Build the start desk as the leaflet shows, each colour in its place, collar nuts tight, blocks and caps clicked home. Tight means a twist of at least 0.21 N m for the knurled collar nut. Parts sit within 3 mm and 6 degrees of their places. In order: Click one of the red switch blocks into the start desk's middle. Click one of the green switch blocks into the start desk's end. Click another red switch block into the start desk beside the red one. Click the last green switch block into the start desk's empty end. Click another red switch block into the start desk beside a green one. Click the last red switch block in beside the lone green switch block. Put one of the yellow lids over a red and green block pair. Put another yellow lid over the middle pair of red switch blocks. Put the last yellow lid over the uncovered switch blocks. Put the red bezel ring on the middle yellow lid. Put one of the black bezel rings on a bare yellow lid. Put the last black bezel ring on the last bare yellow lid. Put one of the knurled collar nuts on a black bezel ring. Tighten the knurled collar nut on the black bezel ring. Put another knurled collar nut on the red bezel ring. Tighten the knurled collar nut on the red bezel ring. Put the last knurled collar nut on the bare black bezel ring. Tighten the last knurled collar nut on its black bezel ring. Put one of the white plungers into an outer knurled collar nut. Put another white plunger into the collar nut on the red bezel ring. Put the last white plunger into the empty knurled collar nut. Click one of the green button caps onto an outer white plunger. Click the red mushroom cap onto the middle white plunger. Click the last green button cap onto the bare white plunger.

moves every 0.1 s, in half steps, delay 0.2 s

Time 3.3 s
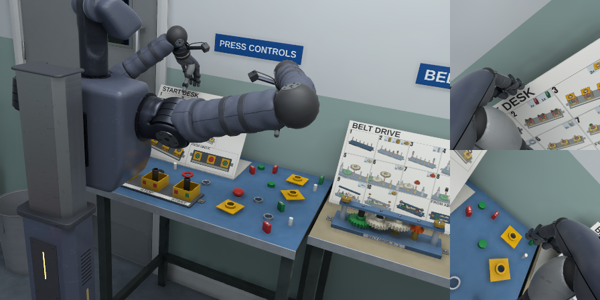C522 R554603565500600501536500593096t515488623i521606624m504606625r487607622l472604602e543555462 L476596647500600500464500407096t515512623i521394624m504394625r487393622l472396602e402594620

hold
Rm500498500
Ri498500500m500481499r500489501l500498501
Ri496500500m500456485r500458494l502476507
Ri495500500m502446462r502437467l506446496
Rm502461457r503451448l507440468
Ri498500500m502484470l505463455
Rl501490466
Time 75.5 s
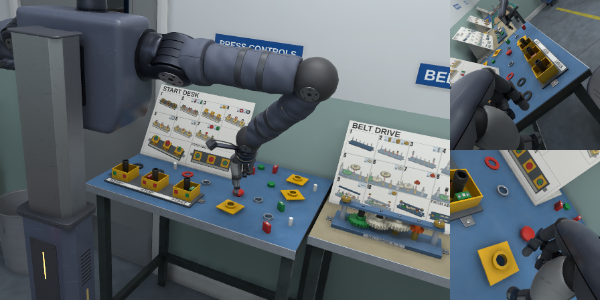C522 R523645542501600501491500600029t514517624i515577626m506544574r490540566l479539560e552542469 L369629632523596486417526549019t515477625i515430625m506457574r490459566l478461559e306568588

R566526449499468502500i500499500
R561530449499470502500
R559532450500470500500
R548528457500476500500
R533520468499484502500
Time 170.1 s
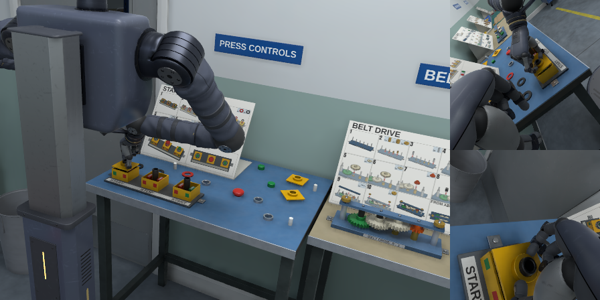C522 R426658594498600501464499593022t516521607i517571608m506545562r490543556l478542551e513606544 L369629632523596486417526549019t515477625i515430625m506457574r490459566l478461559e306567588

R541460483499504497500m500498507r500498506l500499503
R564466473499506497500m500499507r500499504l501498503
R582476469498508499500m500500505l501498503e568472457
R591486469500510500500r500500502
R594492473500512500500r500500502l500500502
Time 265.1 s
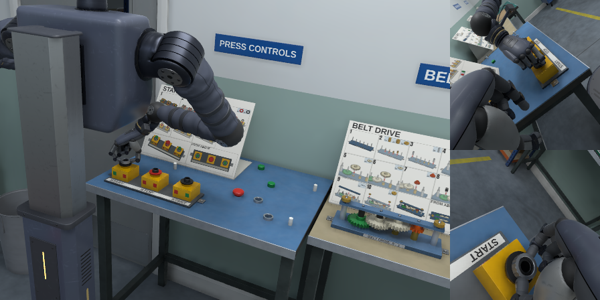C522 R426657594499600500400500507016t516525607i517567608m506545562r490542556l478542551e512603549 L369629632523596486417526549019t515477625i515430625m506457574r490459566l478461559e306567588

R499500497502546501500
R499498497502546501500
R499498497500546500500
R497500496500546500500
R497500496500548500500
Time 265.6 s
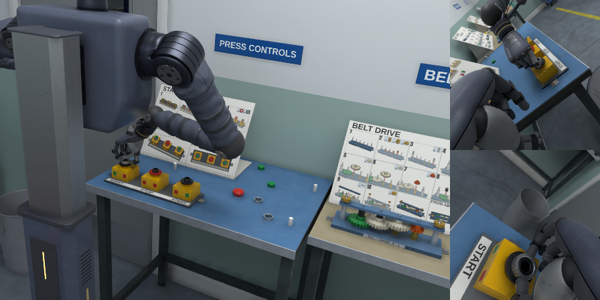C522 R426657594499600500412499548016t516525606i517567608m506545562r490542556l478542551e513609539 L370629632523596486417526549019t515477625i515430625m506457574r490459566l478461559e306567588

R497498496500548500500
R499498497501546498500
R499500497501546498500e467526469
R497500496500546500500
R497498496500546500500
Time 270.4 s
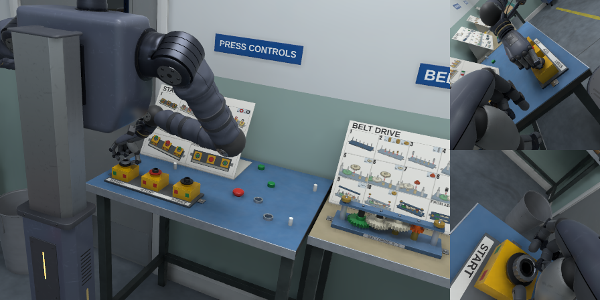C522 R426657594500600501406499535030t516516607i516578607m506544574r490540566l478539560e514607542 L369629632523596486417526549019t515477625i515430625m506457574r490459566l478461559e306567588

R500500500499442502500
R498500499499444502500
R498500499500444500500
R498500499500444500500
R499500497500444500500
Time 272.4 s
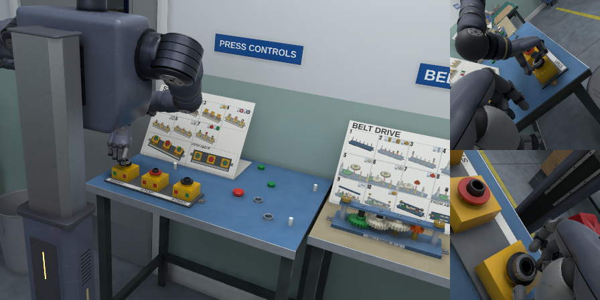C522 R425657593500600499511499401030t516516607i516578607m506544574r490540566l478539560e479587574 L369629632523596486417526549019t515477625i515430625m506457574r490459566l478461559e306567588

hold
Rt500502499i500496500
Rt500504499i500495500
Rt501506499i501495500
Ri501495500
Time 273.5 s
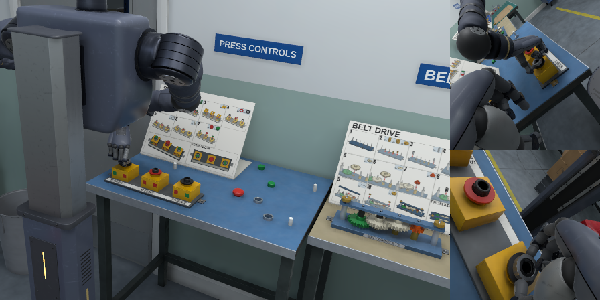C522 R425657593500600500516500401018t517523606i517568608m506544574r490540566l478539560e478587574 L369629632523596486417526549019t515477625i515430625m506457574r490459566l478461559e306567588

Rt500506498i501493497m500500497r500500497
Rt500504499i501494498m500500497r500500497l501500497
Rt500505499i501493498m500500497r500500497
Rm500500497r500500497l500500498
Rm500500497r500500497l500500498
Rt500503499i501496499m500500497r500500497l500500498
Rm500500497r500501497l500501498
R500500500500502500500m500500497l500501498
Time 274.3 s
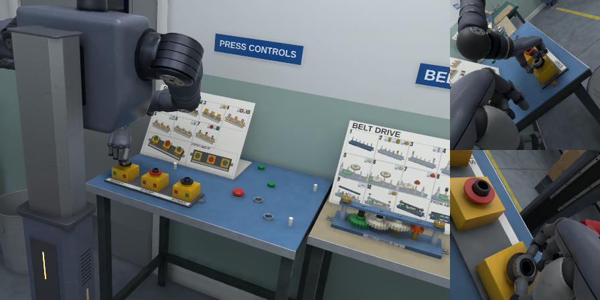C522 R425657593500600500516500401016t517524607i517567608m506544569r490540561l479539555e478587574 L369629632523596486417526549019t515477625i515430625m506457574r490459566l478461559e306567588

R500500500500510500500m500501498
R500500500499520502500
R500500500499530502500r500501499l500501499
R500500500500540500500
R500500500500544500500
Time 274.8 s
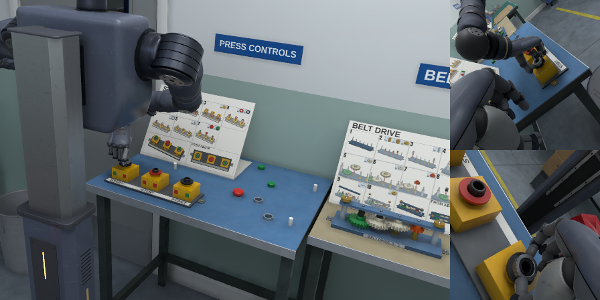C522 R425657593500600499508499400017t517525607i518568608m506545565r490541558l479540553e479588574 L369629632523596486417526549019t515477625i515430625m506457574r490459566l478461559e306567588

R500500500500546500500
R500500500500546500500e539510487
R500500500500544500500
R500500500502544501500
R500500500502546501500
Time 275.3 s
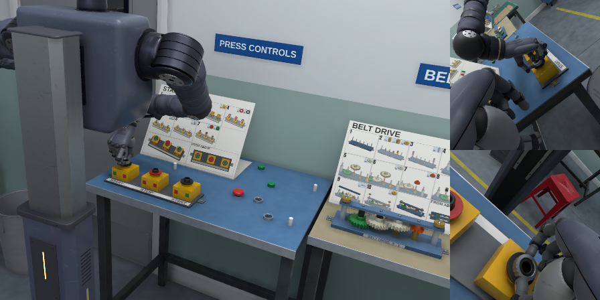C522 R425657594500600499467499406017t517525607i518567608m506545565r490542557l478541552e488591570 L369629632523596486417526549019t515477625i515430625m506457574r490459566l478461559e306567588

R500500500500546500500
R500498500500544500500i500495498r499501500
R500500500500544500500
R500500500500544500500e537510477
R500500500502544501500
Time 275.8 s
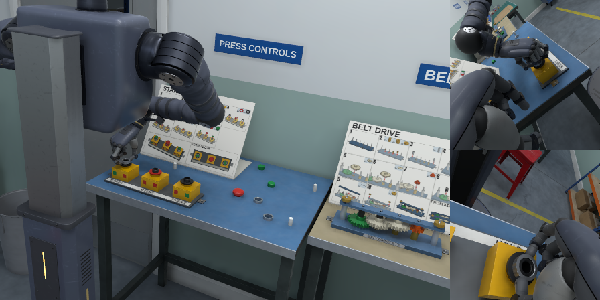C522 R425657594500600500431500428017t517525607i518567608m506545565r490542557l478541552e498595565 L369629632523596486417526549019t515477625i515430625m506457574r490459566l478461559e306567588

R500500500502546501500
R500498500500546500500
R500498500500544500500
R500500500500544500500
R500498500502544501500
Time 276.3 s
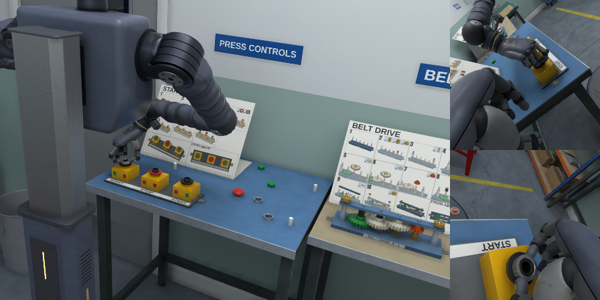C522 R426657594500600500407500464017t517525607i517567608m506545565r489542557l478541552e507598558 L370629632523596486417526549019t515477625i515430625m506457574r490459566l478461559e306567588

R500498500502546501500
R500500500500546500500
R500500500500544500500t501503498
R500500500500544500500t501504498i501495498m500500499
R500500500500546500500t501503498
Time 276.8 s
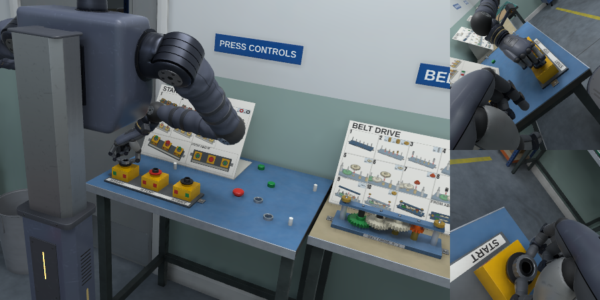C522 R426657594500600500400500506017t517525607i517567608m506545565r489542557l478541552e513602549 L370629632523596486417526549019t515477625i515430625m506457574r490459566l478461559e306567588

R500498500500546500500r500500499
R500498500500546500500t501505498i501494498
R500498500500546500500i501493498m500500499r500501499l500500499
R500498500500544500500t500507497i501492497
R500500500501544498500
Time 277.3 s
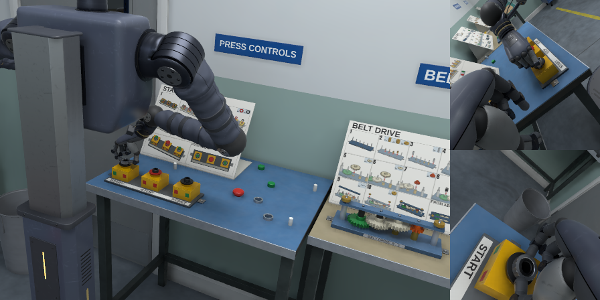C522 R426657594499600500412500547016t517525607i517567608m507545564r490542557l478541552e514608540 L369629632523596486417526549019t515477625i515430625m506457574r490459566l478461559e306567588

R498500499501546498500t500508496i501491496
R498498499501546498500
R500498500500544500500
R500498500500544500500
R500500500501546498500e457520475
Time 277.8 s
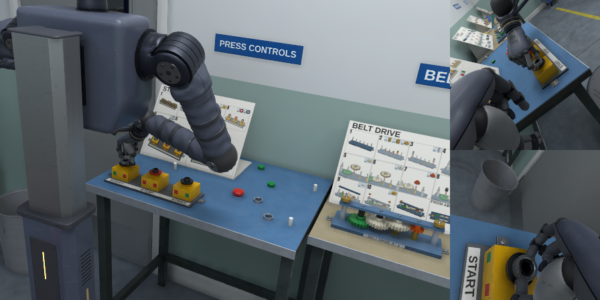C522 R426657594499600500440499580016t517525607i517567608m507545563r490543556l478541551e507617529 L370629632523596486417526549019t515477625i515430625m506457574r490459566l478461559e306567588

R500500500499546497500
R500500500498546499500
R500500500498544499500
R498498499499544497500
R498498499499546497500
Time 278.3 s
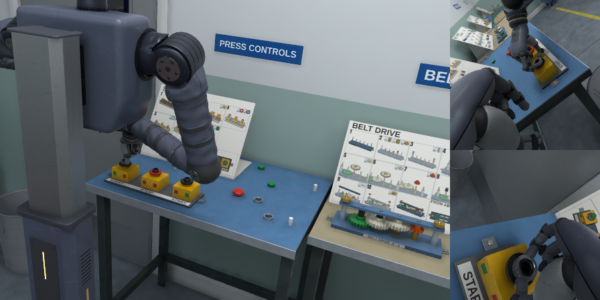C522 R426657594499600501479499598016t517525607i517567608m507545563r490543556l478541551e495623522 L369629632523596486417526549019t515477625i515430625m506457574r490459566l478461559e306567588

R498498499500546500500
R500498500500544500500e451506494
R500498500498536499500
R500498500498524499500
R500498500498512499500
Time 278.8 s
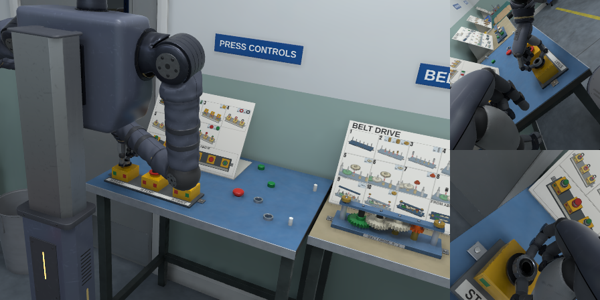C522 R426657593499600501521499598016t517525607i517567608m507545563r490543556l478541551e482626517 L369629632523596486417526549019t515477625i515430625m506457574r490459566l478461559e306567588

Rt501507497i501492497r500500499
Rt501506497i501493497
Rt501503498i501496499
R500498500500500500500
Rm500500501r500500501l501500501
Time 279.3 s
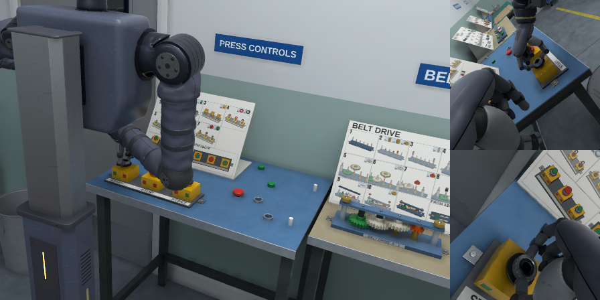C522 R426657593500600500532500595016t517525607i517567608m507545563r490543556l478541551e477626517 L369629632523596486417526549019t515477625i515430625m506457574r490459566l478461559e306567588

Rt500501499i500498499
Rt499500500i500499500m500500499r500500499l499500500
Rt500498500i500501500m500500499r500500499l500500499
Rt500497500i500502499
Rt500496499i500504499
R500500500t499493500i499508499m500499503r500499502l500500501
Ri499508500m500499507r500497503l500499503
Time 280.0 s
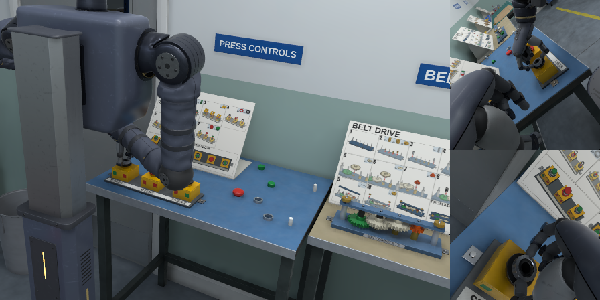C522 R426657593500600501532499595020t517522607i517569608m507545563r490543556l478541550e477626517 L369629632523596486417526549019t515477625i515430625m506457574r490459566l478461559e306567588

Rm500498507r500498506l501498506
Ri499502500m500500506r500499504l501499504
Rm500500505
R500500500500496500500r500500502l500500502
R500500500500490500500
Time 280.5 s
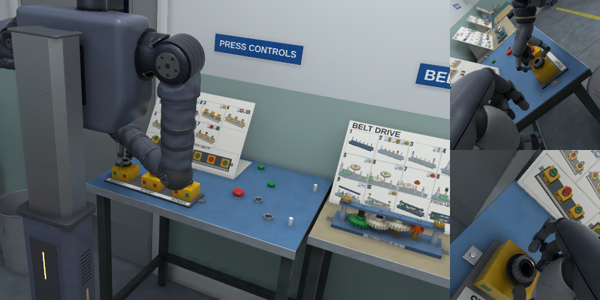C522 R426657593500600500532500595030t516516607i516578608m507543571r490540561l478540556e477626517 L369629632523596486417526549019t515477625i515430625m506457574r490459566l478461559e306567588

R500500500500478500500r500500502
R500500500500466500500r500500502l500500502
R502500501500456500500m500500501r500500502
R502500501500448500500r500500502e562488519
R501500503500444500500l501499501
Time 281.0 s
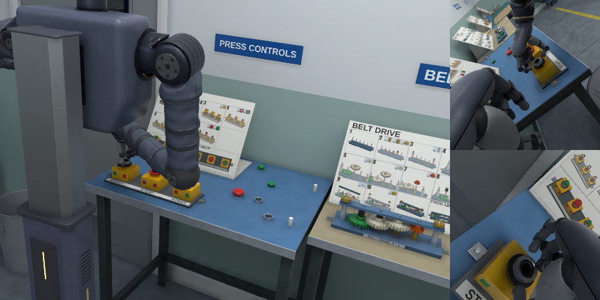C522 R426657594500600500512500599030t516516607i516578608m507543574r490540564l478540558e482625518 L369629632523596486417526549019t515477625i515430625m506457574r490459566l478461559e306567588

R499498502499442502500
R500498500499440502500
R500500500500440500500
R500500500499440502500
R500500500499442502500e554462547
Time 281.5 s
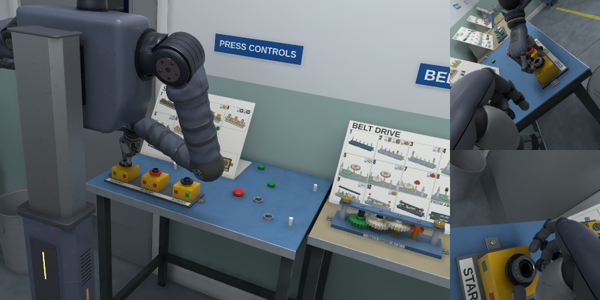C522 R426657594501600501459500591030t516516607i516578608m507543575r490540566l479539560e499621524 L369629632523596486417526549019t515477625i515430625m506457574r490459566l478461559e306567588

R500500500499442502500
R500500500499440502500
R499500502499440502500
R497500501499440502500
R498500499500442500500
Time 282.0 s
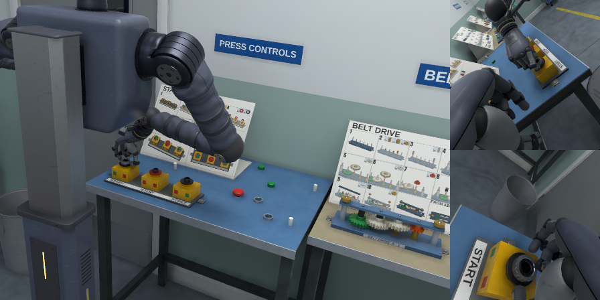C522 R426657594500600501416500555030t516516607i516578608m507543575r490540566l479539560e512611537 L369629632523596486417526549019t515477625i515430625m506457574r490459566l478461559e306567588

R498498499500442500500
R498498499497440501500
R498500499497440501500
R498500499500440500500
R498500499500440500500
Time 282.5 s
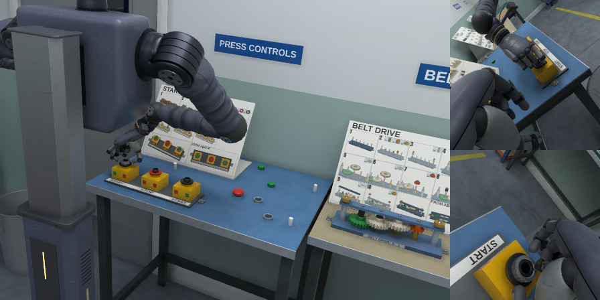C522 R426656594500600500400500501030t516516607i516578608m507543575r490540566l479539560e514600551 L369629632523596486417526549019t515477625i515430625m506457574r490459566l478461559e306567588

R498500499500440500500
R498500499500442500500
R500500500500442500500
R500500500500440500500
R500500500500440500500
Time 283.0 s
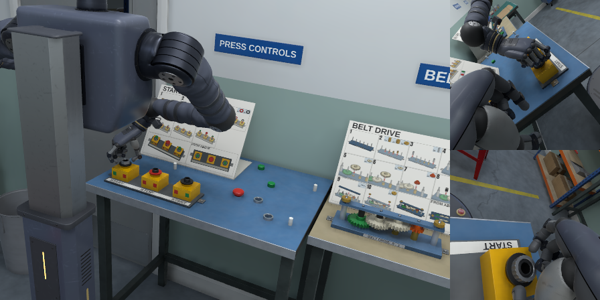C522 R425657594499600500415500447030t516516607i516578608m507543575r490540566l479539560e506596561 L369629632523596486417526549019t515477625i515430625m506457574r490459566l478461559e306567588

R499502497498442499500
R499500497500442500500
R501500498501440498500
R501500498501440498500
R500498500500442500500
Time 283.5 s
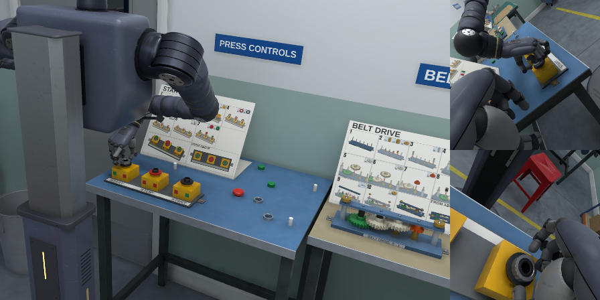C522 R425657594499600500457499410030t516516607i516578608m507543575r490540566l479539560e492592569 L369629632523596486417526549019t515477625i515430625m506457574r490459566l478461559e306567588

R498500499500446500500
R499500497501452498500e463482514
R501500498501464498500
R502500501500474500500
R502500501500484500500
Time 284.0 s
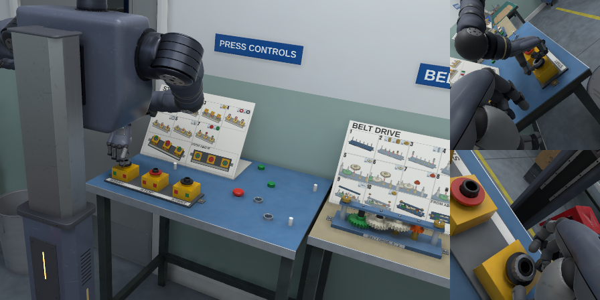C522 R425657593500600500506500400030t516516607i516578608m507543575r490540566l479539560e480587574 L369629632523596486417526549019t515477625i515430625m506457574r490459566l478461559e306567588

hold
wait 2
Rt500504499i500495500
hold
Rt501504499i501495500
Rt501504500i501495500
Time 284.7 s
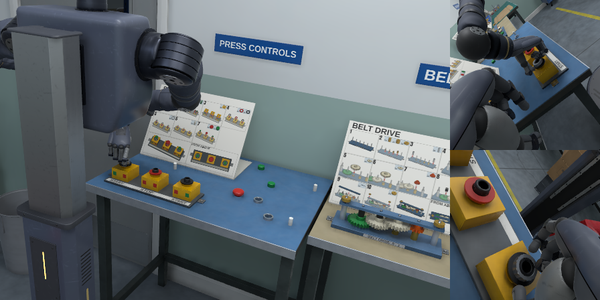C522 R425657593500600500516500401029t516516607i516577608m507543575r490540566l479539560e478586574 L369629632523596486417526549019t515477625i515430625m506457574r490459566l478461559e306567588

Ri501495500
Rt500503500i500495500
Ri500495500
Rt500503500i500501500
R500500500t500499500i500499500
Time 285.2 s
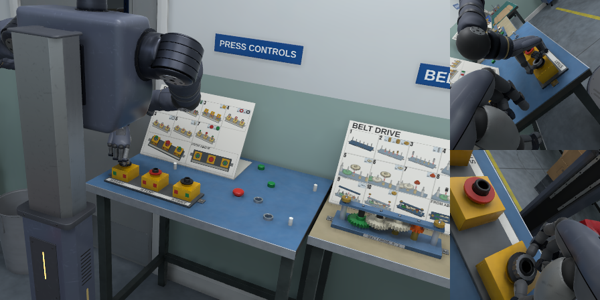C522 R425657593500600500516500401018t517522606i517569608m507543575r490540566l479539560e478586574 L369629632523596486417526549019t515477625i515430625m506457574r490459566l478461559e306567588

Rt500502499i501496498m500500499r500500499l500500499
Rt500505498i501492497m500500497r500500497l500500497
Rt501508497i502491496l501500497
R500500500m500500497r500500497
Rt501508498i502490497m500500497r500500497l501501497
Rm500500497
Rm500500497r500500497l500500498
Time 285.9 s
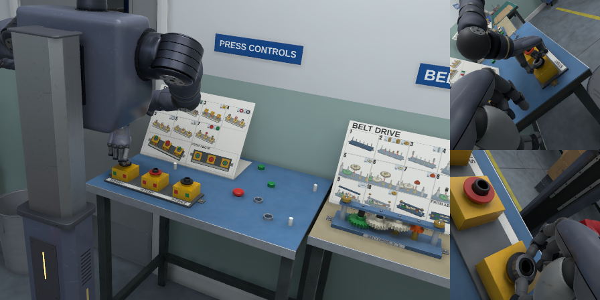C522 R425657593500600500516500401016t517525606i518567607m507543571r490540563l479539557e478586574 L369629632523596486417526549019t515477625i515430625m506457574r490459566l478461559e306567588

Rm500500497r500501497l500500498
R502502501500504500500
R502502501500514500500m500500497r500501498l500501498
R502500501500526500500
R500500500500538500500
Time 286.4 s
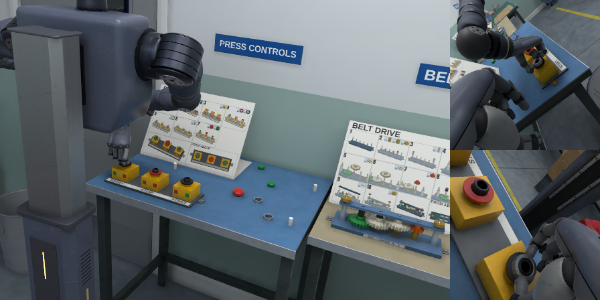C522 R425657593500600500515500401015t517525607i518567608m507543567r490541558l479540553e478586574 L369629632523596486417526549019t515477625i515430625m506457574r490459566l478461559e306567588

R500500500500544500500m500501498r500501499l500501499
R500500500499546502500e537510490
R502500501499546502500
R502500501500544500500m500501499r499501499
R501500498500544500500
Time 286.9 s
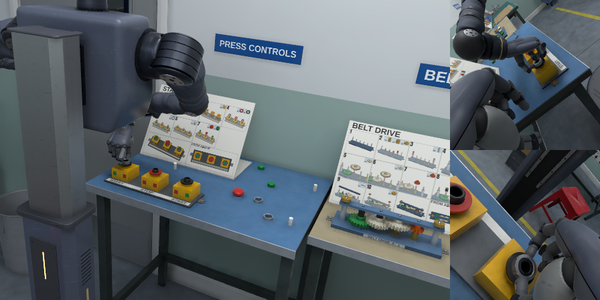C522 R425657594500600500480500402016t517525607i518567608m507544563r490542557l479541551e485589572 L369629632523596486417526549019t515477625i515430625m506457574r490459566l478461559e306567588

R500502500500546500500
R500502500500546500500
R500500500502544501500
R501500498500544500500e541510479
R500500500500546500500
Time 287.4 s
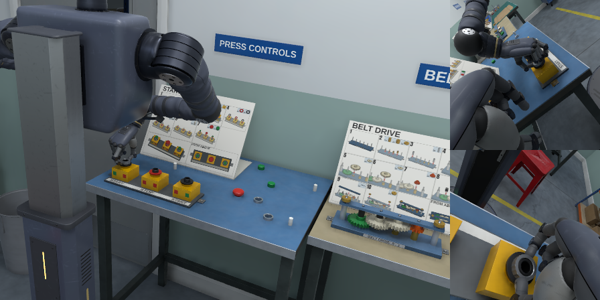C522 R425657594500600499441500420016t517525607i518567608m507545562r490543556l478541551e495593567 L369629632523596486417526549019t515477625i515430625m506457574r490459566l478461559e306567588

R500500500500546500500
R500500500501544503500
R500500500501544503500
R500500500500544500500
R500500500500544500500
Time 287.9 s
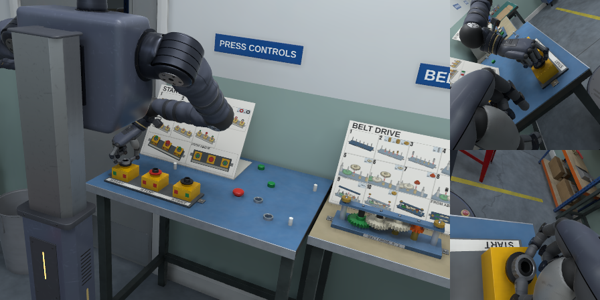C522 R425657594500600500412500452016t517525607i518567608m507545562r490543556l478541551e505596561 L369629632523596486417526549019t515477625i515430625m506457574r490459566l478461559e306567588

R500500500500546500500
R500500500500546500500
R500500500500544500500e522506475
R500500500500544500500
R500500500500546500500
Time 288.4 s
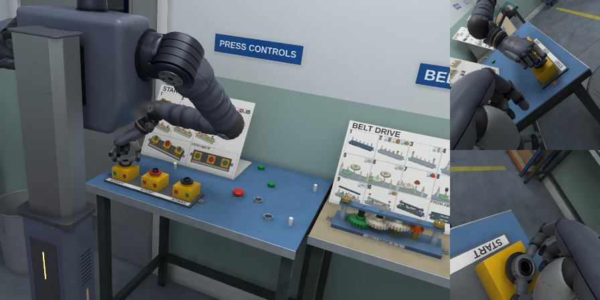C522 R426657594500600500400500493016t517525607i518567608m507545562r490543556l478541551e513599553 L369629632523596486417526549019t515477625i515430625m506457574r490459566l478461559e306567588

R498500499500546500500
R498500499500546500500
R498500499500544500500
R499500497500544500500
R499500497501546498500
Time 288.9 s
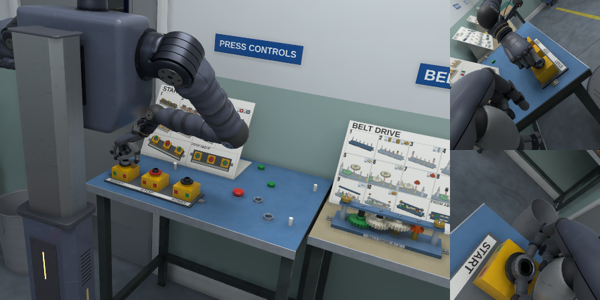C522 R426657594499600500406499535016t517525607i518567608m507545562r490543556l478541551e516604545 L370629632523596486417526549019t515477625i515430625m506457574r490459566l478461559e306567588

R499500497501546498500
R499500497500544500500
R499500497500544500500
R499500497501546498500
R498500499501546498500
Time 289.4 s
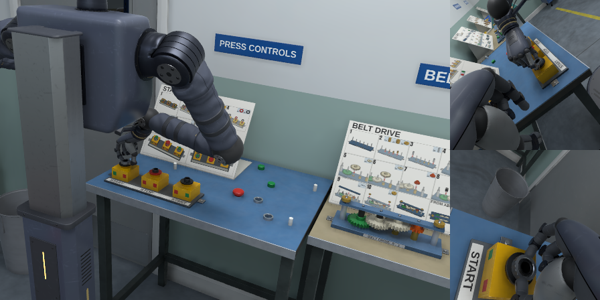C522 R426657594499600500429499571016t516525607i518567609m507545562r490543556l478541551e511612535 L369629632523596486417526549019t515477625i515430625m506457574r490459566l478461559e306567588

R498500499498546499500t503508496l500501500
R498500499498546499500
R498500499501544498500
R498500499501544498500
R498500499498546499500e449516484
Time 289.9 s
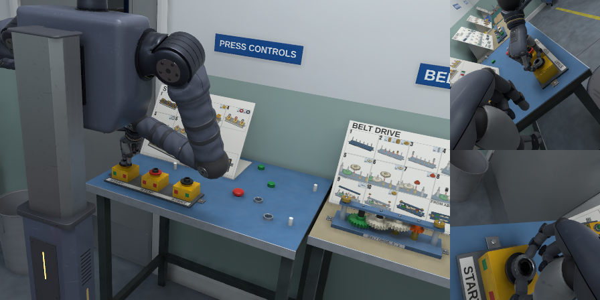C522 R426657594499600500466500594016t517525607i518567609m507545562r490543556l478542551e501620525 L370629632523596486417526549019t515477625i515430625m506457574r490459566l478461559e306567588

R498498499498546499500
R497498501499544497500
R497498501501544498500
R497498501500540500500
R497500501498532499500
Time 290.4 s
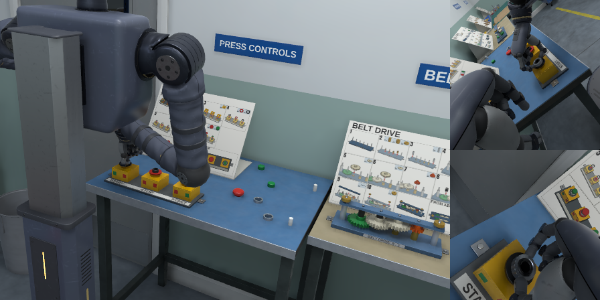C522 R427657593500600500508500600016t518525607i518567609m507545562r490543556l478542551e488624520 L370629632523596486417526549019t515477625i515430625m506457574r490459566l478461559e306567588

R497500501499520497500
hold
R498500504498502499500
hold
hold
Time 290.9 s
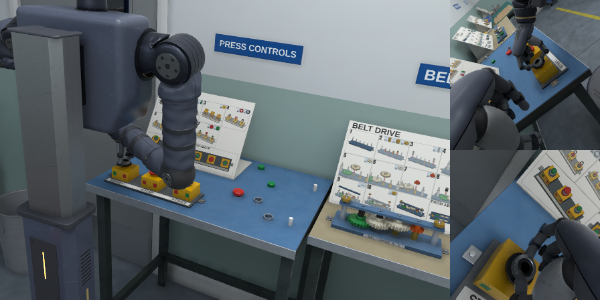C522 R426657593500600501532499595016t518525607i518567609m507545562r490543556l478542551e479626518 L369629632523596486417526549019t515477625i515430625m506457574r490459566l478461559e306567588

Rt500504498i500495498
Rt499500500i500499500
Rt500498500i500501500
R499500502t500497500i500503500
Rt500496500i500504500
Rt500493500i499509499m500499503r500499502l500499501
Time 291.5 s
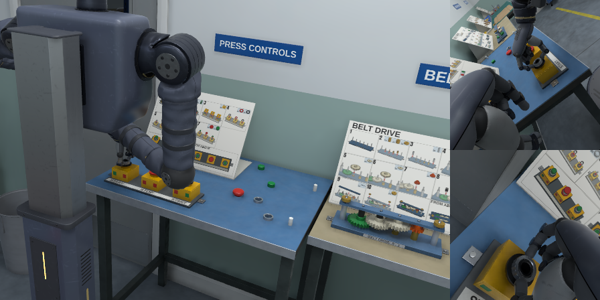C522 R426657594500600501533499594019t517523607i518568609m507545562r490543556l478542551e479626518 L369629632523596486417526549019t515477625i515430625m506457574r490459566l478461559e306567588

Rt499492501i499509499m500499506r500499504l501498505
Rt499497500i499506499m500500507l500499503
Rm500500506r500499506l501499505
Rt500501499m500500505l501499504
R500500500500496500500m500499504r500499505
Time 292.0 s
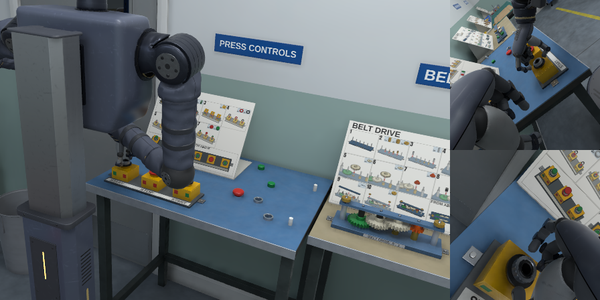C522 R426657594500600500533500595031t516515608i516578608m507544569r490542560l478541555e478625518 L369629632523596486417526549019t515477625i515430625m506457574r490459566l478461559e306567588

R500500500500488500500r500500502l500500502
R501500498500480500500r500500502l500500501e530498507
R501500498500468500500
R502498501500458500500m500500501
R499498502500450500500
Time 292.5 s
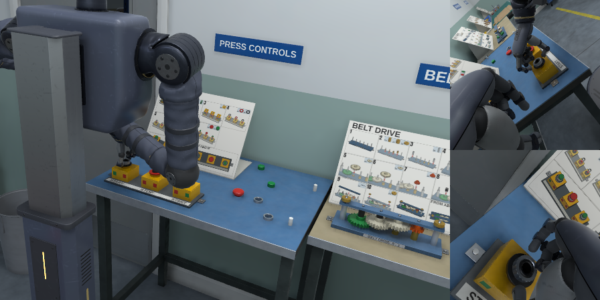C522 R426657593500600500521500598030t516516607i516578608m507543574r490541566l479540559e482625519 L369629632523596486417526549019t515477625i515430625m506457574r490459566l478461559e306567588

R499500502501444503500
R500500500501442503500e568478525
R500500500500444500500
R500500500500444500500
R500500500499442502500
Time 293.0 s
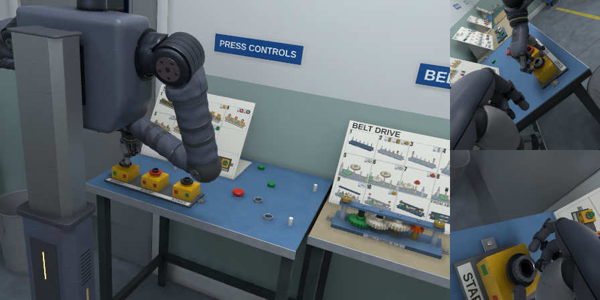C522 R426657594500600501471499596030t516516607i516578608m507543574r490540566l479539559e497622524 L369629632523596486417526549019t515477625i515430625m506457574r490459566l478461559e306567588

R499498502499442502500
R499500502499444502500
R499500502499444502500
R500500500499442502500
R500498500500442500500
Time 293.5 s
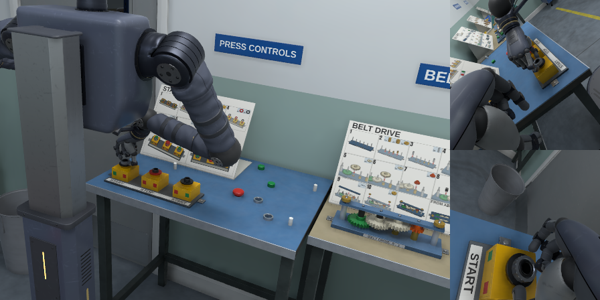C522 R426657594500600501426499567030t516516607i516578608m507543574r490540566l479539559e511613534 L369629632523596486417526549019t515477625i515430625m506457574r490459566l478461559e306567588

R500500500500444500500
R498500499497444501500
R498500499497442501500
R498500499500442500500
R500500500500444500500
